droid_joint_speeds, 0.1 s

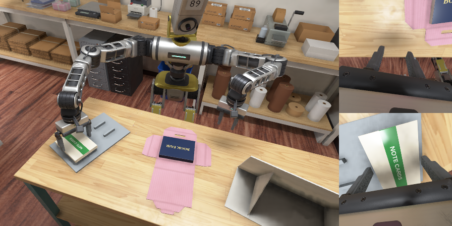R joints 100 39 -109 52 -81 80 -47, 596 -378 51, 10 -6 -99, 84 -53 12, 110. L joints 112 49 -102 95 -75 94 -158, 461 245 133, 0 0 -100, -39 -92 0, 50. Torso joints 348. Base. Camera 1106 27 750, -73 -4 -68, -11 99 7

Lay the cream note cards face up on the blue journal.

[-0.15, -0.23, 0.06, -0.56, 0.17, 0.16, -0.33, 0.00, 0.00, -0.01, 0.00, -0.01, 0.00, 0.00, -0.01, 0.55, 0.000, 0.000, 0.000, 0.00]
